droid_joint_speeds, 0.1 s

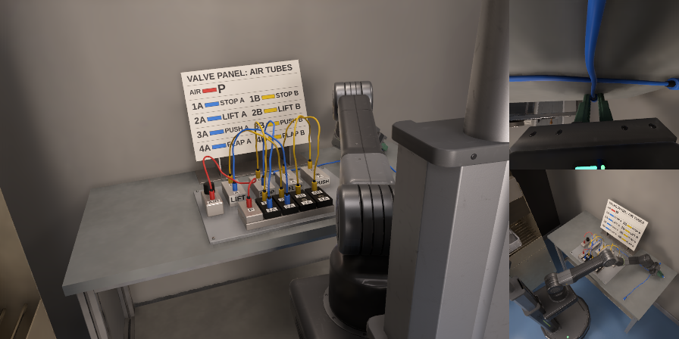R joints 16 82 34 -63 42 -90, 847 -398 15, 34 -72 -60, 90 43 0, 14. Torso joints 465. Base. Camera -451 244 523, 92 -9 -38, -13 -99 -7

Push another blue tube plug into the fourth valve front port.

[0.01, -0.11, 0.09, 0.01, 0.00, -0.02, 1.00, 0.001, 0.000, 0.000, 0.00]
